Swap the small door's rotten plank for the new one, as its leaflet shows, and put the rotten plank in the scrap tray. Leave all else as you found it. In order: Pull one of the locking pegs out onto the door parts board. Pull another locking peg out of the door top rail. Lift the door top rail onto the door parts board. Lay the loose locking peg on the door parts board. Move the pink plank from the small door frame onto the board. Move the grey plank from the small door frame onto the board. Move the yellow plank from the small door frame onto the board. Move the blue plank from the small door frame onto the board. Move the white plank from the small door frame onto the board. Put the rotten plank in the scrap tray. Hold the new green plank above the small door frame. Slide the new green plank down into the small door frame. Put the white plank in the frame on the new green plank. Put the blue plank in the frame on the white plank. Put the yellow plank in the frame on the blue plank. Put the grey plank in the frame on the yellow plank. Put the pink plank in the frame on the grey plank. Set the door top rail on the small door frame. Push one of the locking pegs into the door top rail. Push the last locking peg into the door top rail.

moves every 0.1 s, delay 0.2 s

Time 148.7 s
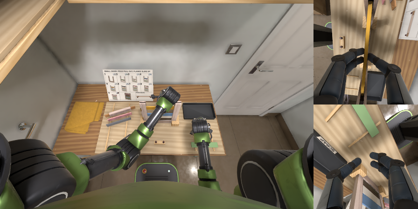C560 R566714322500600500450500413020t500481645i512518647m488518646e557652220 L506681354480598494499506600003t500511645i512490646m488490646e467649273 E500560

L495429499i500506498m500505498
L486439496499498500500t500495498i500505498
L474452494499496500500m500504498
L454468491499492501500
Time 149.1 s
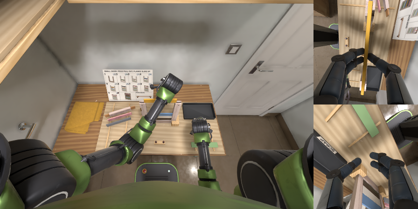C560 R566714322500600500450500413020t500481645i512518647m488518646e556652220 L504660354480598493498507600004t500511645i512490647m488490646e471646278 E500560

L436482489500489501500t500495498
L422492487500486501500
L415497486500485500500
L412500486500485500500
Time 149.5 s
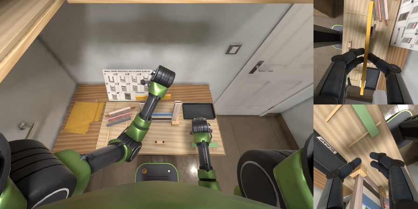C560 R566714322500600500450500413020t500481645i512518647m488518646e556652220 L489654351480598491489507599004t500511645i512490646m488490646e465648277 E500560

L411502486500485500500t500494498m500505498
L411505485500485501500
L413509485499485501500
L417521484499486501500
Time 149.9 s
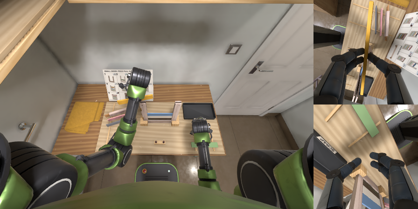C560 R566714322500600500450500413020t500481645i512518647m488518646e557652220 L462655347483598488473507596004t500511645i512490646m488490646e455652272 E500560

L423535485500488501500
L437554487500492501500
L452570489
L468581492t500495498
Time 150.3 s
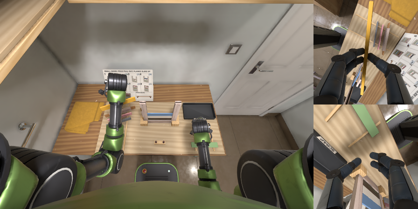C560 R566714322500600500450500413020t500481645i512518647m488518646e557652220 L438663343484598485461507592004t500511645i512490646m488490646e448654262 E500560

L478587495500501501500
L485589496501502500500
L487589495501503500500
L487589493501503500500
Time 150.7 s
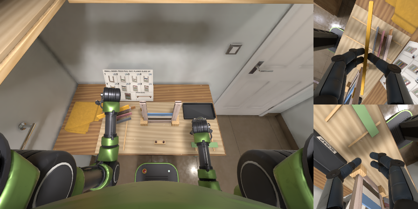C560 R566714322500600500450500413020t500481645i512518647m488518646e557652221 L429692341484597484460508591004t500511645i512490646m488490646e446656251 E500560

L486589491501503500500
L485589490501503500500
L485589490501503500500
L487580492501503500500
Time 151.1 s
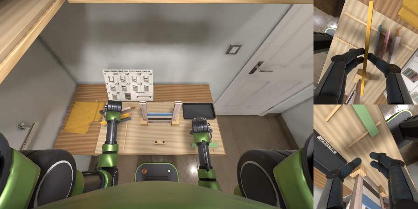C560 R566714322500600500450500413020t500481645i512518647m488518646e557652221 L424718339483597485463508592004t500511645i512490646m488490646e447656245 E500560

L489569494
L493554496
L496542497
L498530499501501500500
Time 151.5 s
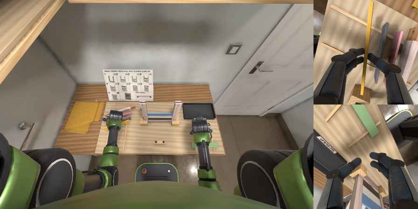C560 R566714322500600500450500413020t500481645i512518647m488518646e557652221 L421738337483597485464508593004t500511645i512490646m488490646e446656247 E500560

L500522499
L500514499
hold
hold
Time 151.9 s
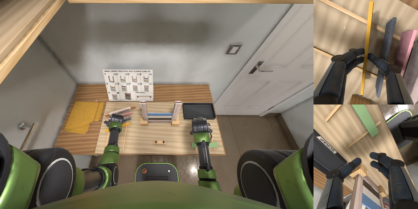C560 R566714322500600500450500413020t500481645i512518647m488518646e557652221 L421746337483598486465508593004t500511645i512490646m488490646e446656250 E500560

hold
hold
L501501500
L501502500t500496499i500504499m500503499
L501502501t500499500i500501500m500501500
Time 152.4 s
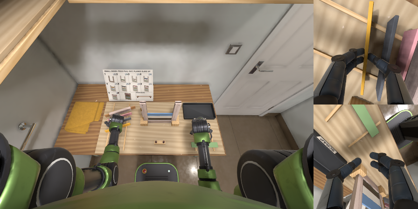C560 R566714322500600500450500413020t500481645i512518647m488518646e557652221 L421747337483598486465507593004t500511645i512490646m488490646e446656250 E500560

Lt500501500i500499500m500499500
Lt500502500i500498500m500498500
L500499499t500503500i500497500m500497500
L500494499t500504500i500495500m500496500
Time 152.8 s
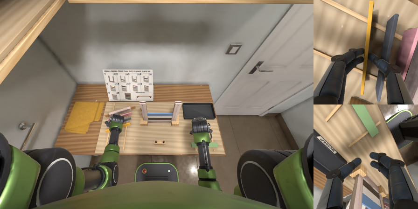C560 R566714322500600500450500413020t500481645i512518647m488518646e557652221 L421748338483598486465507593007t500513645i512489647m488489646e446656251 E500560

L500485499t500504500i500495500m500496500
L499470500m500496500
L500455500
L507446498t500501500
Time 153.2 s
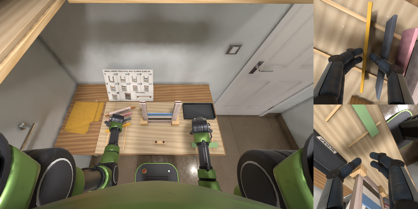C560 R566714322500600500450500413020t500481645i512518647m488518646e557652220 L421743338483598486465507593016t500517645i512484647m488484646e446656249 E500560

L518445493
L538452487500500500500
L555462480
L569470477500500500500
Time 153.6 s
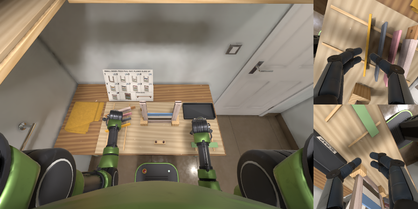C560 R566714322500600500450500413020t500481645i512518647m488518646e557652221 L425728337483598486465507593018t500518645i512483647m488483646e447656243 E500560

L575474475
L579477477500502500500
L580478480500505500500
L582478486500508500500
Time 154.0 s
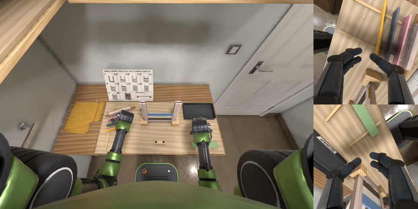C560 R566714322500600500450500413020t500481645i512518647m488518646e557652221 L447719331482598487466506594018t500518645i512483647m488483647e445656237 E500560

L584478492500511499500
L586476499499514499500
L587474504499516499500
L585475506499516499500
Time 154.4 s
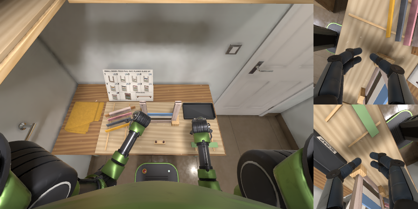C560 R566714322500600500450500413020t500481645i512518647m488518646e557652221 L472713328481598489475506597018t500518645i512483647m488483647e445656242 E500560

L582477509499516499500
L570481517500514499500
L556484529500511499500
L537489545500508499500
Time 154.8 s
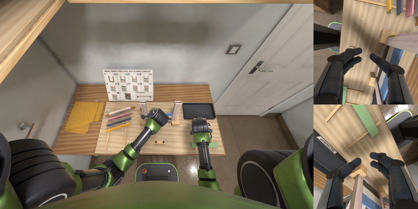C560 R566714322500600500450500413020t500481645i512518647m488518646e557652221 L496706331479597492492507599018t500518645i512483647m488483647e453655253 E500560

L522494558
L510503557
L505510548
L502516529
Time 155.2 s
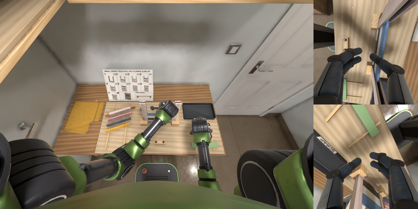C560 R566714322500600500450500413020t500481645i512518647m488518646e556652221 L506704349479598493499507600018t500518645i512483647m488483647e463652266 E500560

L501517514
L500513504
hold
hold
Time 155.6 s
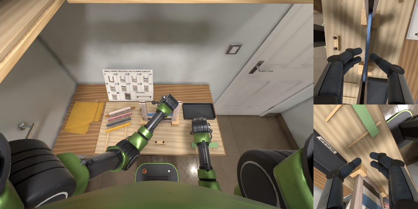C560 R566714321500600500450500413020t500481645i512518647m488518646e557652220 L506709354479598493499507600018t500518645i512483647m488483647e466650271 E500560

hold
hold
L499508499
L499515499
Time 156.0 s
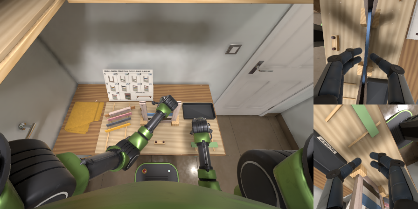C560 R566714322500600500450500413020t500481645i512518647m488518646e557652220 L506709354479598493499507600018t500518645i512483647m488483647e466650271 E500560

L498522500
L498523501500499500500t500496500i500505500m500504500
L498517501t500495500m500505500
L498510500t500495500i500506500m500505500
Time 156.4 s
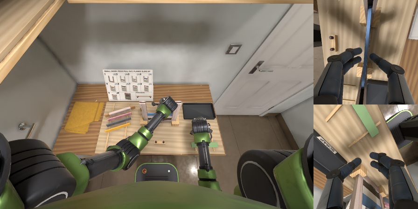C560 R566714322500600500450500413020t500481645i512518647m488518646e557652220 L506715354479598493499507600016t500517645i512484647m488484647e466650272 E500560

Lt500499500i500501500m500501500
L499500499t500494498i500505498m500504499
L500493499t500488495i500510496m500509497
L500483499t500485492i500513494m500512495
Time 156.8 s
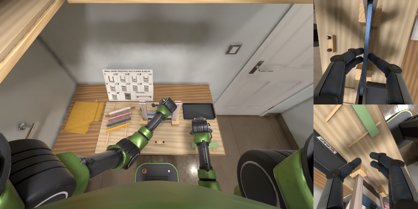C560 R566714322500600500450500413020t500481645i512518647m488518646e557652220 L506717355479598493498507600005t500511645i512489646m488488646e467650272 E500560

L501466498t500488494i500511495m500510496
L501450497i500512496m500510496
L501436497t500488495i500512495
L500428498i500513495m500511496
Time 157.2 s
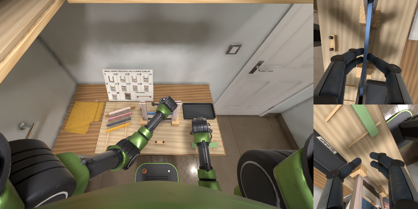C560 R566714322500600500450500413020t500481645i512518647m488518646e557652220 L506707354480598493498507600003t500510644i512490646m488490646e466650271 E500560

L499424499
L498423499
L498423499t500489495i500511496m500509496
L498424499i500510496
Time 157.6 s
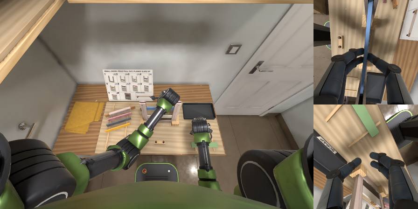C560 R566714322500600500450500413020t500481645i512518647m488518646e557652220 L506685354480598493498506600003t500510644i512490646m488490646e467649272 E500560

L498427498t500490496m500508497
L496432496t500491496i500509496m500507497
L485444493500497501500
L471457490500494501500
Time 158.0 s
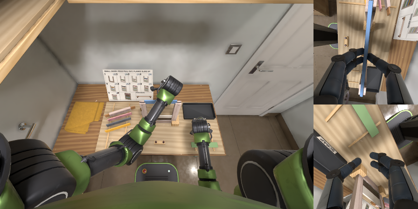C560 R566714322500600500450500413020t500481645i512518647m488518646e556652220 L506663354480598493498506600003t500510644i512490646m488490646e471647277 E500560

L450474486500490500500t500492497
L433487482500487500500
L421496479499485500500
L416500477499484500500
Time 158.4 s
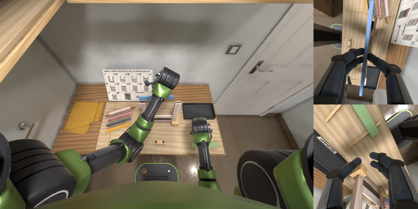C560 R566714322500600500450500413020t500481645i512518647m488518646e556652220 L491655350481598492488506599003t500510644i512490646m488490646e467648277 E500560

L414502475500483500500i500508497m500507497
L413504474500483501500
L412507474500483501500
L412511474500484501500m500506497
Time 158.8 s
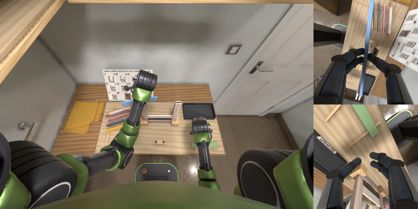C560 R566714322500600500450500413020t500481645i512518647m488518646e557652220 L466656342483598488471506595003t500510644i512490646m488490646e457652269 E500560

L416520475500485501500
L424532476500487501500
L438550479499491501500
L453567481
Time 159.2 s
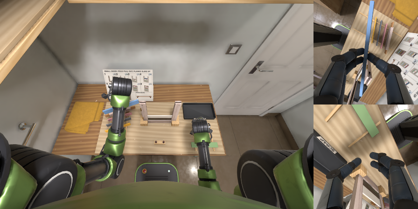C560 R566714322500600500450500413020t500481645i512518647m488518646e557652220 L443661336485598486458506590003t500510644i512490646m488490646e449655258 E500560

L467579485
L477586487501501501500
L484589490501502500500
L487591491501503500500
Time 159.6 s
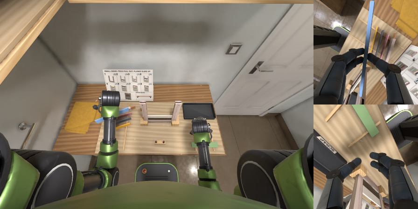C560 R566714322500600500450500413020t500481645i512518647m488518646e557652221 L430685331485598484454507589003t500510644i512490646m488490646e447656243 E500560

L487591491501503500500
L486591491501503500500
L485590489501503500500
L486587489501503500500
